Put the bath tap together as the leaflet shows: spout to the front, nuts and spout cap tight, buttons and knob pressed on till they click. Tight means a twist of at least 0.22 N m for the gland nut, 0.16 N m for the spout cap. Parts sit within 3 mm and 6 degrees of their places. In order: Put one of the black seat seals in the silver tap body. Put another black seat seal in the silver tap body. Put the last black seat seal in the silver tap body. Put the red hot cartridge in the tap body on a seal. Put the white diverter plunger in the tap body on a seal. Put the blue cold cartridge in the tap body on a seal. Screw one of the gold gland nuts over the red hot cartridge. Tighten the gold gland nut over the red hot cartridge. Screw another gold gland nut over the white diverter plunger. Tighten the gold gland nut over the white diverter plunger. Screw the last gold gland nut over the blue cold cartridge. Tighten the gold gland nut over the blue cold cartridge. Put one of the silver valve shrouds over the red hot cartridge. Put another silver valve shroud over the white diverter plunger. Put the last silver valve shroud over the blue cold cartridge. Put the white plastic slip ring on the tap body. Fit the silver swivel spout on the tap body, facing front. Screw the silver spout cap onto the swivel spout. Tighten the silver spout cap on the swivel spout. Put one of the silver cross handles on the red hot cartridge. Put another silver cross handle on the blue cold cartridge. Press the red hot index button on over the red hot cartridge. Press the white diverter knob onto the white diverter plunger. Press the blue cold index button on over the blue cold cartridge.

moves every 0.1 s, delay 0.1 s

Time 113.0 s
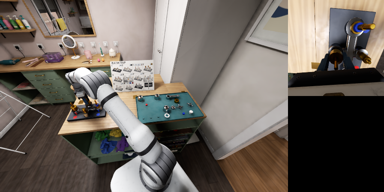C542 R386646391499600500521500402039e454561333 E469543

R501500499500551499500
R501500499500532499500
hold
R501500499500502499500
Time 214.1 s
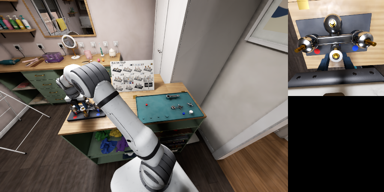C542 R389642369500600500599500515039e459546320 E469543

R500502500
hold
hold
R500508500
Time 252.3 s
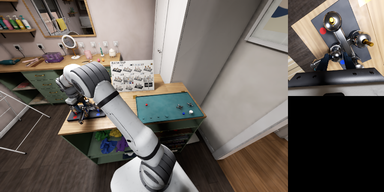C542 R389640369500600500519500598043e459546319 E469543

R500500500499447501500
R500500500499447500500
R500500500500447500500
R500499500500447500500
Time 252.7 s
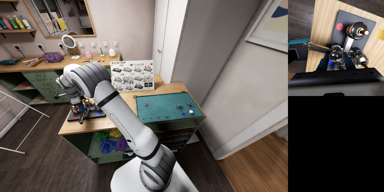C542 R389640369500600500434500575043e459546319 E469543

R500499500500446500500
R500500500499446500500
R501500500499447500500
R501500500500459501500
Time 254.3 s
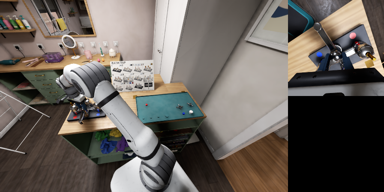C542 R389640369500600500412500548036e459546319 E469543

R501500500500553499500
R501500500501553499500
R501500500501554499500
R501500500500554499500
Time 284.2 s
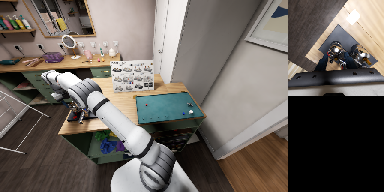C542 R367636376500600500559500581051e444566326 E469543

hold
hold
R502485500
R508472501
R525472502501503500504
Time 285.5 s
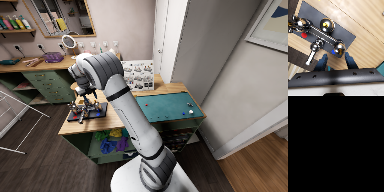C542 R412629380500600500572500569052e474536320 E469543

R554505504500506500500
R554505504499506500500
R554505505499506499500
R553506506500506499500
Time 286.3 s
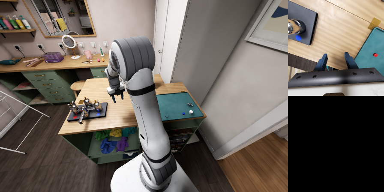C542 R459634385499600500583501555052e497526315 E469543

R554505505500506499500
R553505505500506499500
R553506505500506499500
R554506505500506500500
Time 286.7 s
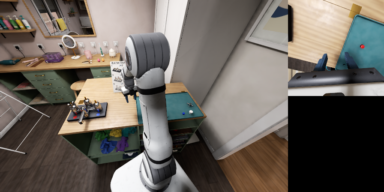C542 R480637386500600500588500548052e503525314 E469543

R554505505500505500500
R554505505500505499500
R553506506500506499500
R553506506500506499500
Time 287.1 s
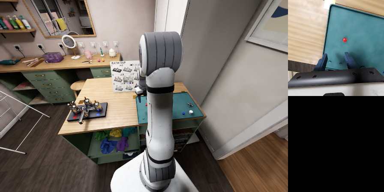C542 R506639389499600500592501540052e513524315 E469543

R554506506500506499500
R554505506501506499500
R554506506500506499500
R553506505500506500500
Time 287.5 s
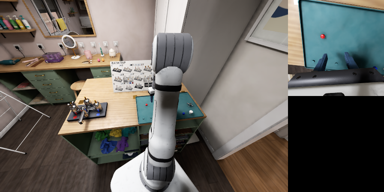C542 R530642391500600500595500531052e521526319 E469543

R553506506500506500500
R554505506500506499500
R554505506500506499500
R554506506500506499500
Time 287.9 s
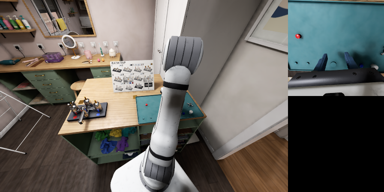C542 R551644393500600500597501524052e528528322 E469543

R554506506500506499500
R554506506500506499500
R554506506500506500500
R553506506500506500500
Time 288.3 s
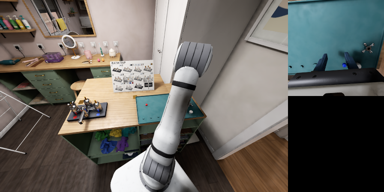C542 R577647396499600500599501513052e542535329 E469543

R553506506500506499500
R549506505500505499500
R543506504501504499500
R531511503500503499500
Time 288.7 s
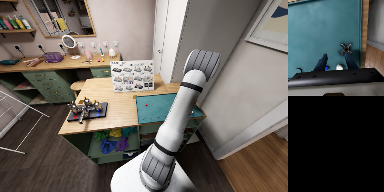C542 R597649397500600500600500507052e551540332 E469543

R520516502500503500500
R510515502
R503510501
R499505500
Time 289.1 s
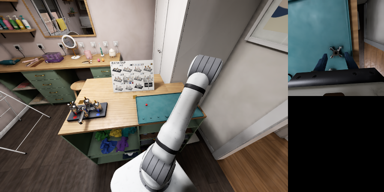C542 R604656398499600500600501503052e558546336 E469543

hold
hold
hold
R500508499
R500516499
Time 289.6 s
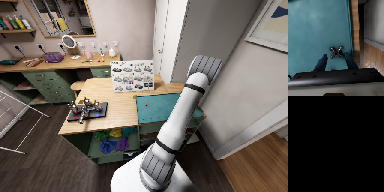C542 R604656398500600500600500503052e558546336 E469543

R501517500
R500512500
R500507500
hold
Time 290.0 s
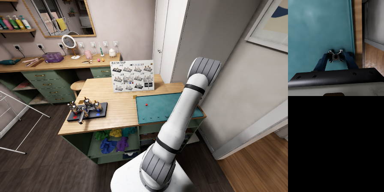C542 R604663398500600500600500503052e560549338 E469543

hold
R500499500500500500470
hold
hold
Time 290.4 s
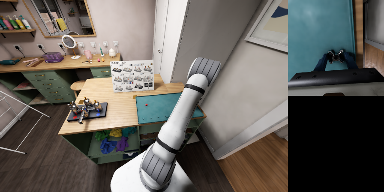C542 R604663398500600500600500503047e560549338 E469543

hold
hold
hold
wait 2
R490492499500501499500
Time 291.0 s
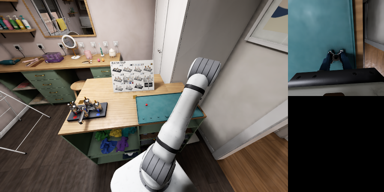C542 R604663398500600500600500503030e560549338 E469543

R479485498500502499500
R463484497500503500500
R453488496500505501500
R447489495500505500500
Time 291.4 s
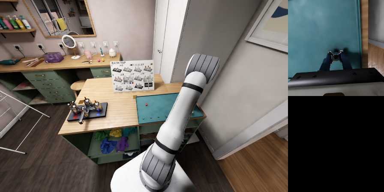C542 R595658397500600500600500500030e554544336 E469543

R446489495500505500500
R447489495500505500500
R447490495499505501500
R447490495500505501500
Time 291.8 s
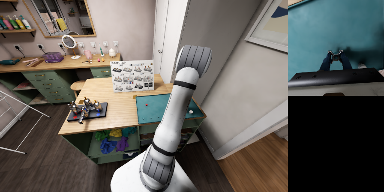C542 R572654396501600500600499492030e541536331 E469543

R447490495500505500500
R447489495500505500500
R447489496500505501500
R447490496500505501500
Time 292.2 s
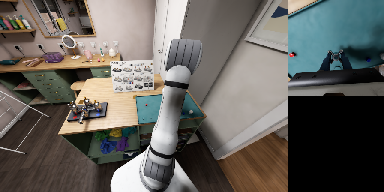C542 R546649393501600500599499484030e527529324 E469543

R447490495499505501500
R447489495499505500500
R447489496500506500500
R447489496500506501500
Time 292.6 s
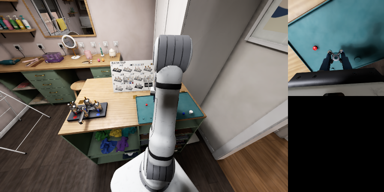C542 R522645391501600500597499476030e517526319 E469543

R447490496500505501500
R447490496500505500500
R447490496500505500500
R447490496500505501500
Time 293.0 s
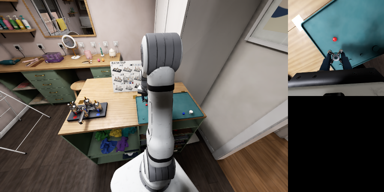C542 R499640389501600500595499468030e509525316 E469543

R447489497500505501500
R446489497500505501500
R446490496500505500500
R447490496500505500500
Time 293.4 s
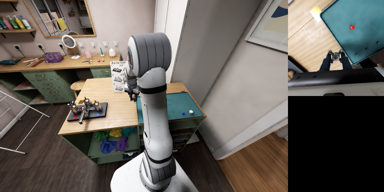C542 R476636388500600500592500461030e502525315 E469543

R447490497500505501500
R446490497500505501500
R446490496500505500500
R446489496500505500500
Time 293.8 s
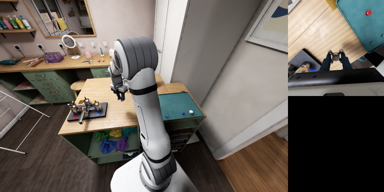C542 R455632386500600500589500455030e495527316 E469543

R447489496500505501500
R447490496500505501500
R448491496500505500500
R451491497500505500500
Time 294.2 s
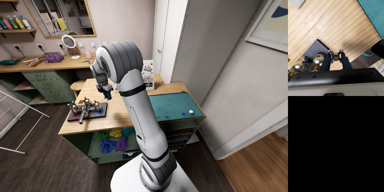C542 R429627384501600500585499447030e482532319 E469543

R456492497500504501500
R465494497500503501500
R473498498500503501500
R485503499
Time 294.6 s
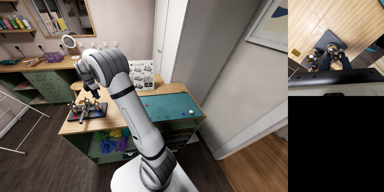C542 R413624383501600500582499443030e475536320 E469543

R495507500
hold
hold
hold
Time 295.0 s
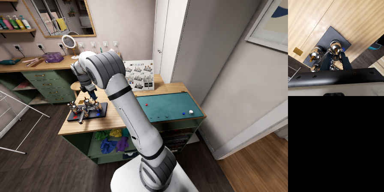C542 R409626382500600500581500441030e472538321 E469543

R500507499
R500513499
R500514500
R500509500
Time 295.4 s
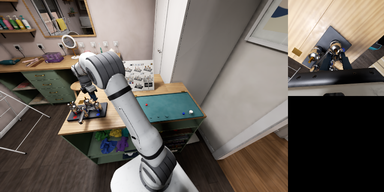C542 R409630382500600499581500441030e472539322 E469543

R500504500
hold
hold
R501506500
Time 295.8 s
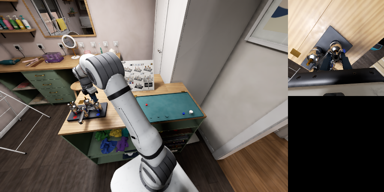C542 R409632382500600500581500441030e471539322 E469543

R501511500
R500511500
R500508500
R500504500
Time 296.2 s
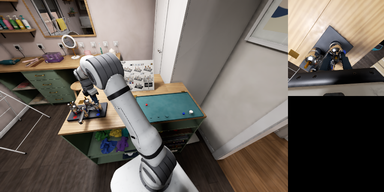C542 R409635382500600499581500441030e470540323 E469543

hold
hold
R500499500501500500521
hold
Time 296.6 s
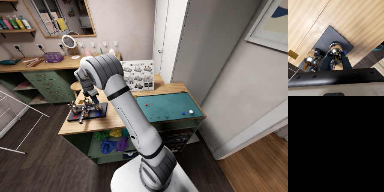C542 R409637382500600500581500441030e470540323 E469543

hold
hold
hold
hold
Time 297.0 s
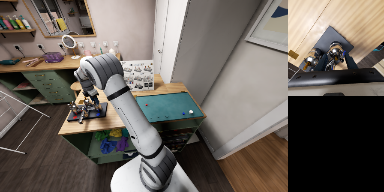C542 R409636382500600500581500441051e470540323 E469543

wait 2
R503485500
R509472501500499500481
R527477504500497500500
R544493507499495500500
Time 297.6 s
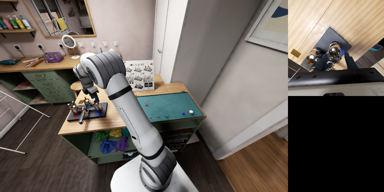C542 R414629383500600501582501443050e475536321 E469543

R553506509499495500500
R554513509500495499500
R553515508500495499500
R553515508500495500500
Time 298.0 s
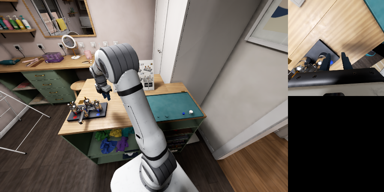C542 R434632387500600500586500449032e483532320 E469543

R554516508500495500500
R554516508500495499500
R553516509500495499500
R553515509500495500500
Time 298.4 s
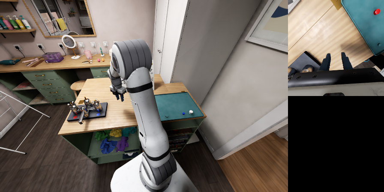C542 R458639390500600500590500456032e493530321 E469543

R554515509500495500500
R553516509500495500500
R553516508500495499500
R553515508500495499500
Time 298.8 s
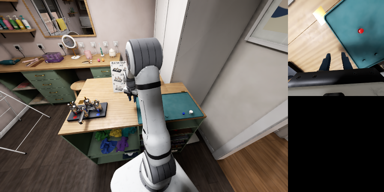C542 R481646394499600500593501463032e501529324 E469543

R549514508500495500500
R544514508500496500500
R536513506500497499500
R527511504500497499500
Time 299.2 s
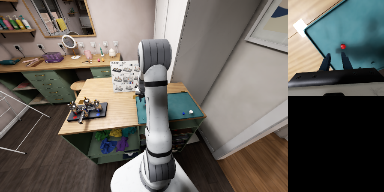C542 R502653398499600500595501469032e509531329 E469543

R515510503
R505509501
R501506500
hold
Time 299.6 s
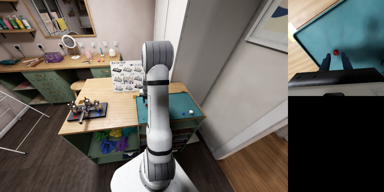C542 R507657399500600500596500471032e512533332 E469543

hold
hold
R500506500
R500513500
R500514500
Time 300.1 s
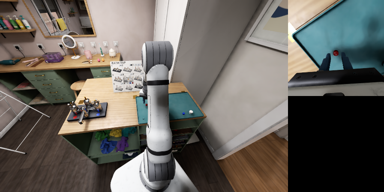C542 R507659399500600500596500471032e512534335 E469543

R500511500
hold
hold
R500500500500500500477
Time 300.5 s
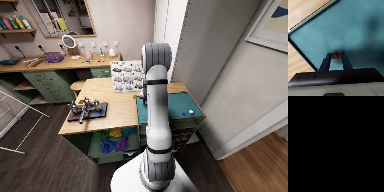C542 R507663399500600500596500471032e512535336 E469543

hold
hold
hold
hold
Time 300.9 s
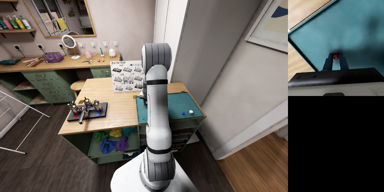C542 R507663399500600500596500471017e512536336 E469543

hold
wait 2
R498484499
R493469499
R478464496
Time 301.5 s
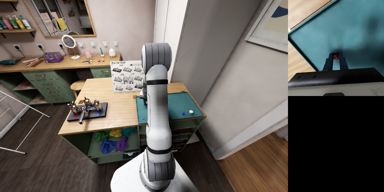C542 R507658398500600500596500471017e512533332 E469543

R463469494500500500500
R452476492
R448482491
R447486491
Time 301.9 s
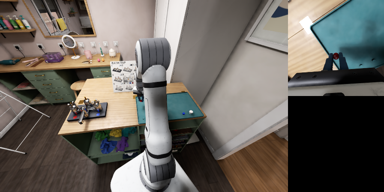C542 R493647396501600500596500471017e507529326 E469543

R446487492
R446486492
R446485491
R446486491
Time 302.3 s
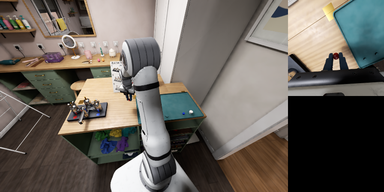C542 R469641393500600500596500471017e498529322 E469543

R446486491500500500500
R447486491
R447486491
R446486492
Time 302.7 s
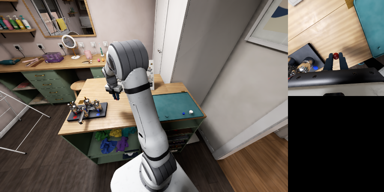C542 R443633388501600500596499471017e487531320 E469543

R446486492
R446486491
R446486491
R446486491
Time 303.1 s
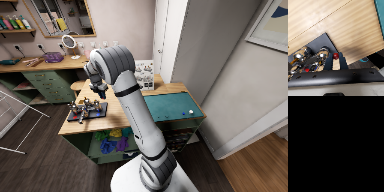C542 R419627384501600500596499471017e476536321 E469543

R446486491
R446486491
R446486492
R446486492
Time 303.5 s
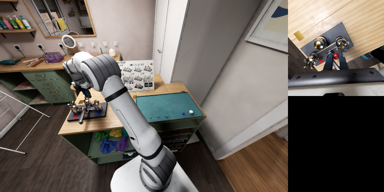C542 R395621380501600500596499471017e463545322 E469543

R447487491
R450494492
R456503493
R471514496
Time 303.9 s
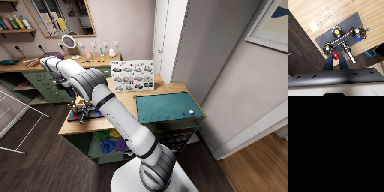C542 R373617377500600499596499471017e448560325 E469543

R485521498
R495518499
R498512500501500500500
R500506500
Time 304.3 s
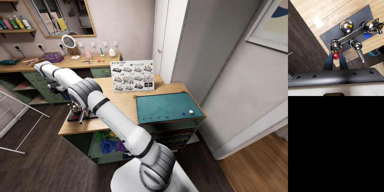C542 R367624376500600499596500471017e445565325 E469543

hold
hold
R501507500
R500515499
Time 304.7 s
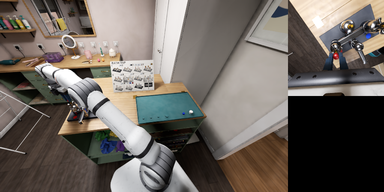C542 R367626376500600500596500471017e445565325 E469543

R500515499
R500510500
R501505500
hold
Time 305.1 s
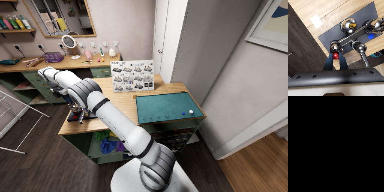C542 R367631376501600500596500471017e444565325 E469543

hold
hold
R500504500
R500507500
R500506500
